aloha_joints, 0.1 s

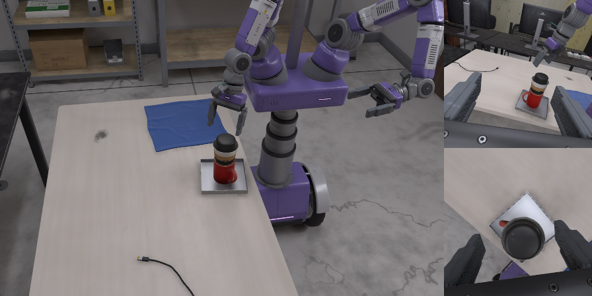R joints -49 31 -87 138 -127 -15 -42, 333 -353 261, 25 -19 -95, -62 -79 0, 94. L joints 17 31 -2 121 69 73 27, 410 70 369, 14 -99 -10, -99 -14 1, 94. Torso joints 255. Camera 1356 -605 1084, -73 18 -66, 20 98 5
[0.289, 0.534, -0.043, 2.106, 1.211, 1.277, 0.471, 1.00, -0.860, 0.544, -1.512, 2.410, -2.218, -0.264, -0.726, 1.00, 0.255]

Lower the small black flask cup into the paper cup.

[0.289, 0.533, -0.043, 2.107, 1.211, 1.276, 0.471, 1.00, -0.897, 0.617, -1.607, 2.337, -2.261, -0.395, -0.675, 1.00, 0.255]
